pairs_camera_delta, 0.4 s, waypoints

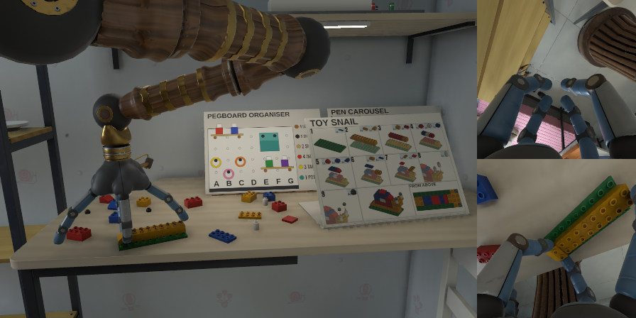R -266 173 808, 2 97 23, 40 20 -90, 24, tips 0 -21 176, 141 0 160, 0 23 176, -138 0 161. L -799 -77 758, 2 97 23, 99 2 -17, 30, tips 0 25 178, 25 0 178, 0 -25 178, -25 0 178. Camera 374, -2 -97 -23

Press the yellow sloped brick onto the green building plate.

R: position x=+0 y=-6 z=-1 rotation rx=-0.3 ry=+0.0 rz=+0.0 grip=-15 thumb thumb_x=+0 thumb_y=+18 thumb_z=-11 index index_x=-1 index_y=+0 index_z=+0 middle middle_x=+0 middle_y=-30 middle_z=-17 ring ring_x=-1 ring_y=+0 ring_z=-1 | L: position x=+0 y=+0 z=+1 grip=+1 index index_x=+0 index_y=+0 index_z=+0 middle middle_x=+0 middle_y=+0 middle_z=+0 ring ring_x=+0 ring_y=+0 ring_z=+0
